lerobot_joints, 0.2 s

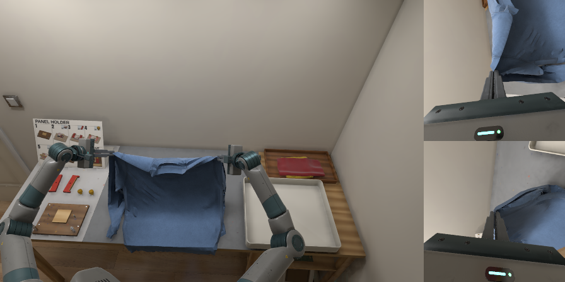R joints 69 44 -43 91 -108 72 -64, 805 -261 362, 63 43 -65, -72 1 -69, 4. L joints 67 43 -39 90 -109 74 -67, 807 271 360, 63 -43 -65, -72 0 -70, 2. Torso joints 743. Base. Camera -80 -245 1349, 71 2 -70, 5 -100 2
{"right_j1.pos": 69.4, "right_j2.pos": 43.7, "right_j3.pos": -43.1, "right_j4.pos": 90.9, "right_j5.pos": -108.4, "right_j6.pos": 71.6, "right_j7.pos": -64.1, "right_grip.pos": 3, "left_j1.pos": 67.2, "left_j2.pos": 42.8, "left_j3.pos": -38.9, "left_j4.pos": 89.8, "left_j5.pos": -109.0, "left_j6.pos": 73.6, "left_j7.pos": -67.3, "left_grip.pos": 2, "t1.pos": 742.7, "forward.pos": 0.0, "left.pos": 0.0, "turn_left.pos": 0.0}

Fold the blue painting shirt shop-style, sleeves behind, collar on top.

{"right_j1.pos": 69.0, "right_j2.pos": 41.7, "right_j3.pos": -44.9, "right_j4.pos": 87.8, "right_j5.pos": -112.2, "right_j6.pos": 69.8, "right_j7.pos": -64.5, "right_grip.pos": 0, "left_j1.pos": 66.9, "left_j2.pos": 40.7, "left_j3.pos": -40.8, "left_j4.pos": 86.5, "left_j5.pos": -113.0, "left_j6.pos": 71.6, "left_j7.pos": -67.7, "left_grip.pos": 1, "t1.pos": 742.7, "forward.pos": 0.1, "left.pos": 0.0, "turn_left.pos": 0.0}
